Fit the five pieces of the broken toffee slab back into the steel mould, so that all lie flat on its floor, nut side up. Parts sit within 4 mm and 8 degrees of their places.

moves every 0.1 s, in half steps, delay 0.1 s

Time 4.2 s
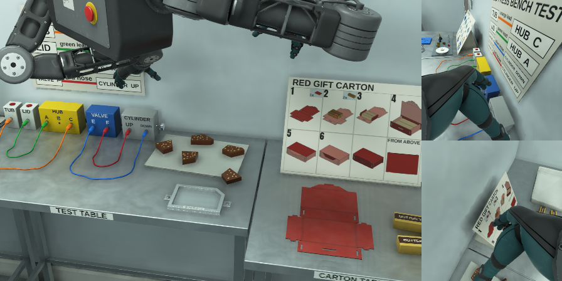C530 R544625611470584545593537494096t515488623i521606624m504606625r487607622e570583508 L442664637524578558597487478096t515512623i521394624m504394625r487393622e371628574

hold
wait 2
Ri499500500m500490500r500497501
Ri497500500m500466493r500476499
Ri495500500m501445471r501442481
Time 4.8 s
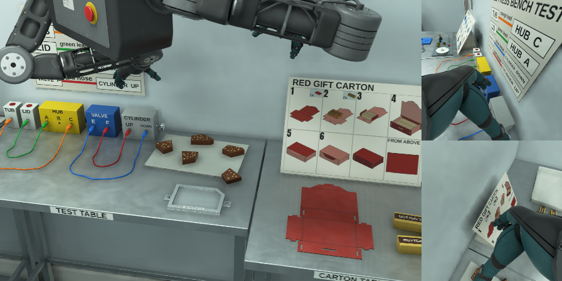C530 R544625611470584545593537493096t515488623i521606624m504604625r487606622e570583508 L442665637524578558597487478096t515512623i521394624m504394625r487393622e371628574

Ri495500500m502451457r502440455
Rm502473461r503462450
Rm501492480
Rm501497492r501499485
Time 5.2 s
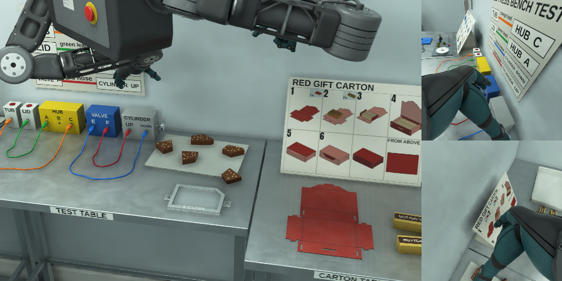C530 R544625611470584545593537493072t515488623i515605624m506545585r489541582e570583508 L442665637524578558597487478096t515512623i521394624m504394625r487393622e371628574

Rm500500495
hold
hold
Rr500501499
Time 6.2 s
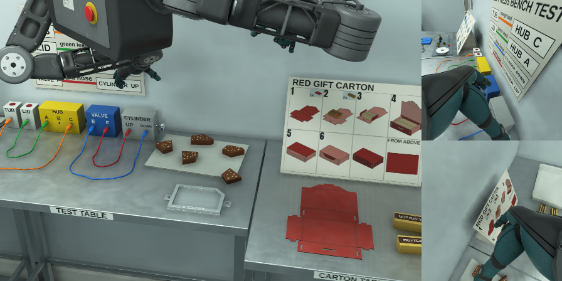C530 R543625612467583544591540494072t515488623i515605624m506544575r490541566e570583508 L442665637524578558597487478096t515512623i521394624m504394625r487393622e371628574

R463514510499498526500e494528508
R457514511498498530500e494528508
R451510511499498536500e492530506
R446508515499498541500e489534507
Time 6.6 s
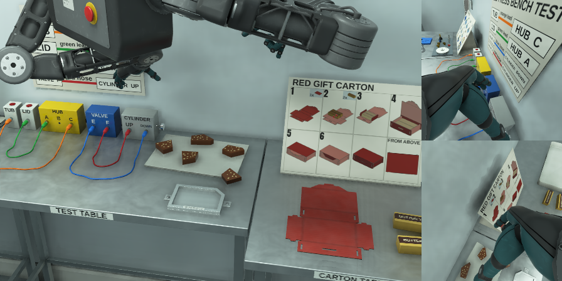C530 R534628613451576543583556495072t515488623i515605624m506544575r490541566e569588510 L442665637524578558597487478096t515512623i521394624m504394625r487393622e371628574

R440504515500498547500e486540507
R435496519502498551500e484544507
R432490519502500557500e481548507
R435480521503502562500e476552506
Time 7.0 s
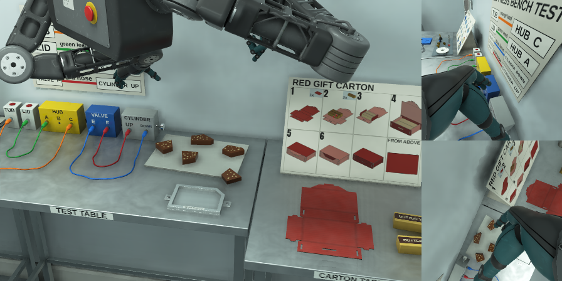C530 R520628617428555542559581496072t515488623i515605624m506544575r490541566e566597512 L442665637524578558597487478096t515512623i521394624m504394625r487393622e371628574

R441468524505506566500e472556503
R448456525505508572500e466556500
R458448525507510576500e460558498
R473440527509514580500e455560494
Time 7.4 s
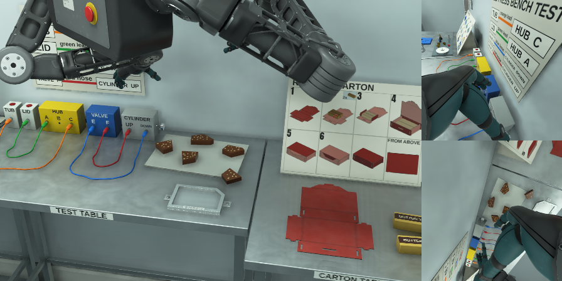C530 R506619622412513546512599496072t515488623i515605624m506544575r490541566e560609513 L442664637524578558597487478096t515512623i521394624m504394625r487393622e371628574

R491434526508516585500e451562493
R509430526507518589500
R528432523505522590500
R549440520504526592500e437554481
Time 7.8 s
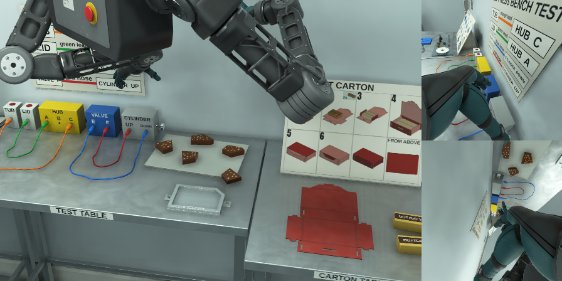C530 R504603628428458555451587504072t515488623i515605624m506544575r490541566e549622512 L442665637524578558597487478096t515512623i521394624m504394625r487393622e371628574

R567452517501528595500e436550480
R585468514497530597500e429548479
R597492508493530596500e424544478
R605520502489530598500e423540477
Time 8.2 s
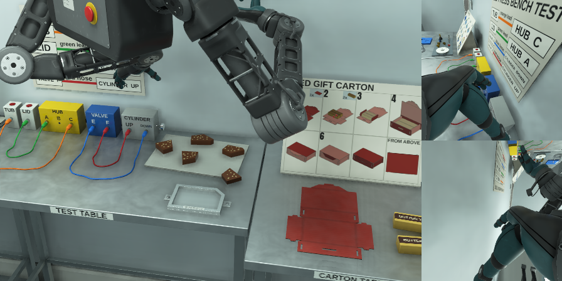C530 R521590633485425565408535519072t515488623i515605624m506544575r490541566e536633508 L442664637524578558597487478096t515512623i521394624m504394625r487393622e371628574

R610548496488528599500e418536476
R607578488485526599500e416530476
R598604480482524597500e415526473
R584628471480522595500e415520473
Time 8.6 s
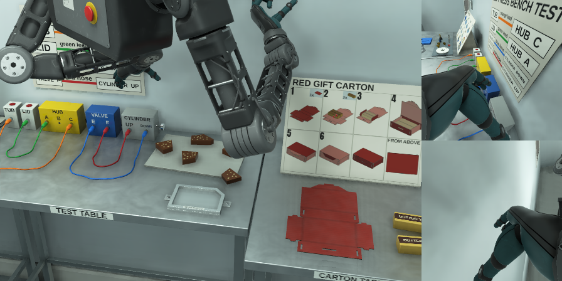C530 R547601632550446568413469538072t515488623i515605624m506544575r490541566e519640503 L442664637524578558597487478096t515512623i521394624m504394625r487393622e371628574

R566646461480520595500e414514472
R544658453481516594500e414508472
R521664447481514591500e415504473
R498664443482512590500e417498475
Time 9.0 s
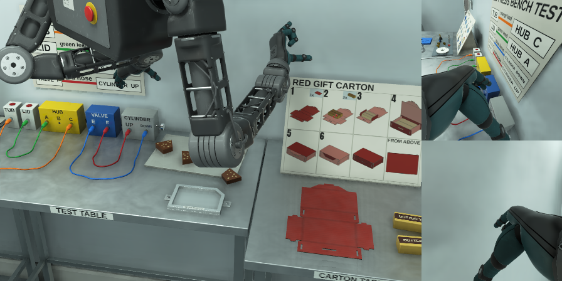C530 R564634624577505563459428556072t515488623i515605624m506544575r490541566e502643496 L442665637524578558597487478096t515512623i521394624m504394625r487393622e371628574

R475658440486510585500e418494476
R456646437489508582500e423490477
R445632435493508577500e427486478
R435616438495508571500
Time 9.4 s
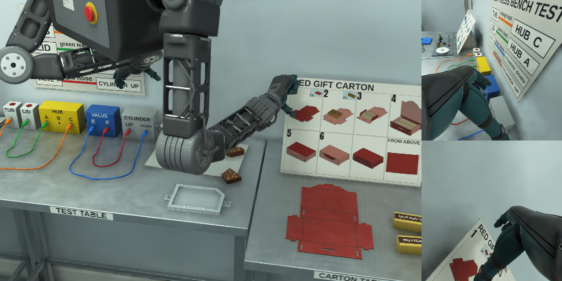C530 R559671610560558554513426566072t515488623i515605624m506544575r490541566e485642490 L442665637524578558597487478096t515512623i521394624m504394625r487393622e371628574

R428602440498506568500
R424584444501506564500e442480482
R427568447502506557500e443478487
R428556453503506552500e448478490
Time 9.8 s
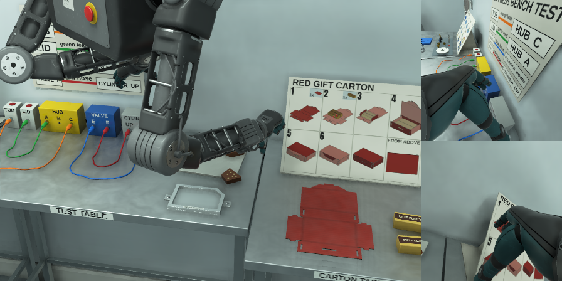C530 R542695597525582551551444565072t515488623i515605624m506544575r490541566e472638486 L442665637524578558597487478096t515512623i521394624m504394625r487393622e371628574

R432546456506506546500e454478493
R441536461505506541500e460480492
R447526466505504535500e467482493
R456518471505504528500e471484494
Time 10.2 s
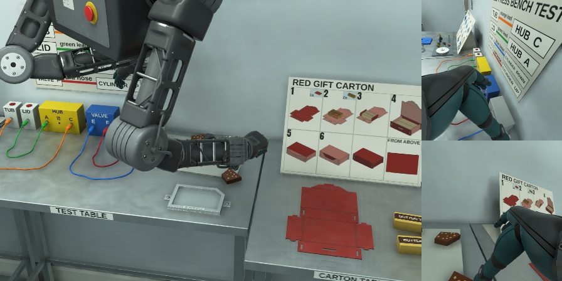C530 R526705587497584554571464560072t515488623i515605624m506544575r490541566e462633483 L442665637524578558597487478096t515512623i521394624m504394625r487393622e371628574

R462512476506504524500e475486495
R470508483505504519500e480490496
R479506488503504515500e487492497
R486504491e491494498
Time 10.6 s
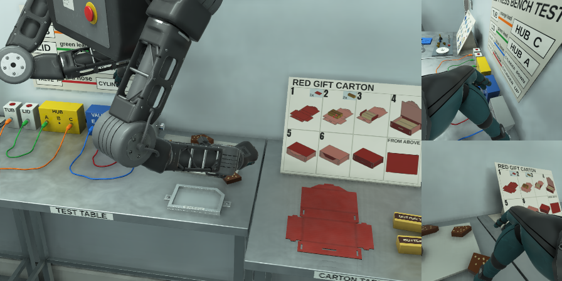C530 R517708582484580558579475557072t515488623i515605624m506544575r490541566e457630482 L442665637524578558597487478096t515512623i521394624m504394625r487393622e371628574

R494502495500500503500
hold
hold
hold
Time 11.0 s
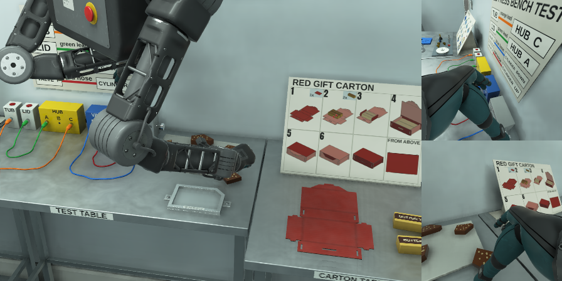C530 R515708581481579558580478556072t515488623i515605624m506544575r490541566e455629482 L442665637524578558597487478096t515512623i521394624m504394625r487393622e371628574

hold
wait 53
R498506506t500505502i500490502e506504499
R497512513t500512502i500482502e514506499
R494520516500502497500t500511501e528510495
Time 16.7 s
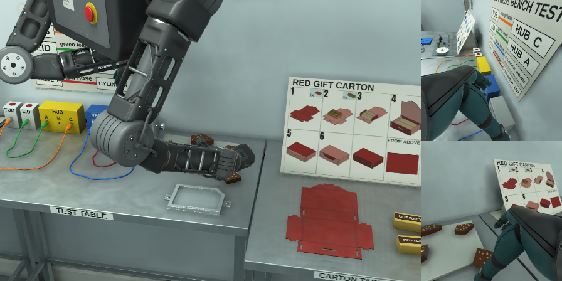C530 R515709582481579558580478556066t515490624i515600625m506544575r490541566e456629482 L442665637524578558597487478096t515512623i521394624m504394625r487393622e371628574

R496528515t500512500i500489500e536512491
R497532513t500509500i500491500e531516500
R498532514498500499500t500511500i500496500e511514517
R497532510t500504500i500496500e497512526
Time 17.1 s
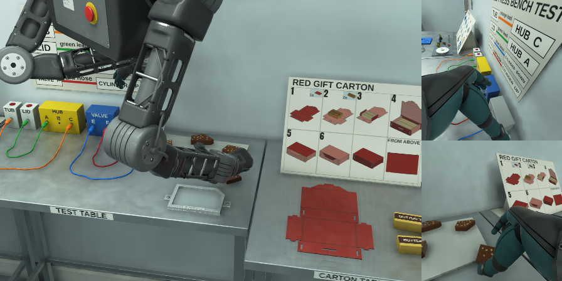C530 R514715585483580558580477555043t515505625i515583626m506544575r490541566e462632481 L442665637524578558597487478096t515512623i521394624m504394625r487393622e371628574

R496530505t500509500i501491499m500500499r500500499e494510526
R497524500t500502500i500498500r499500500e495506519
R498514499t500503500
Rr500500501
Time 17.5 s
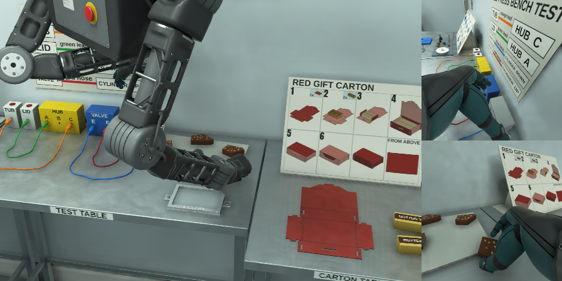C530 R514721586483580558580477555034t515512625i515578625m506544574r490541566e461634487 L442664637524578558597487478096t515512623i521394624m504394625r487393622e371628574

R500502500m500500501
hold
R500500500
Rt500505500i500495500
hold
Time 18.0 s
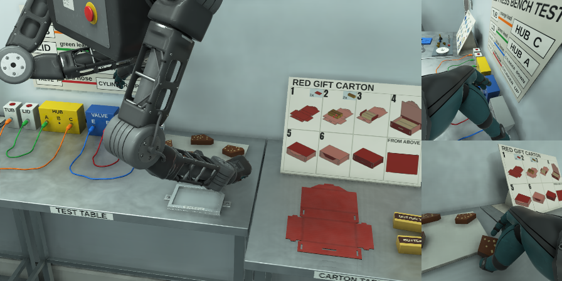C530 R514721586483580558580477555034t515513625i515580626m506544575r490541566e461634487 L442665637524578558597487478096t515512623i521394624m504394625r487393622e371628574

Rt500505500i500495500
Rt500505500i500494500
Rt500504500i500494500
Rt500505500i500494500
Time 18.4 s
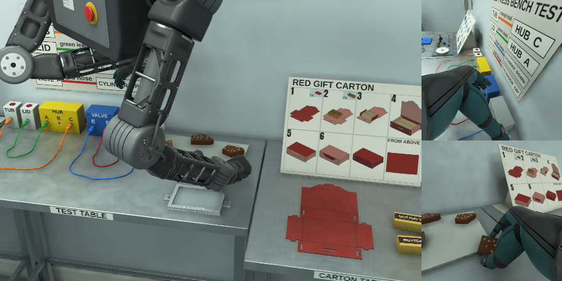C530 R514721586483580558580477556025t515519625i515573626m506544575r490541566e461634487 L442665637524578558597487478096t515512623i521394624m504394625r487393622e371628574

Rt500502499i500497499
Rt500506498i500493498m500500498r500500498
Rt500509498i501490498m500500497r500500497
R500492500i501491498m500500497
R500482500500498500500m500500497r500500497e525496466
R497472495497490497500m500500497r500500497e568492434
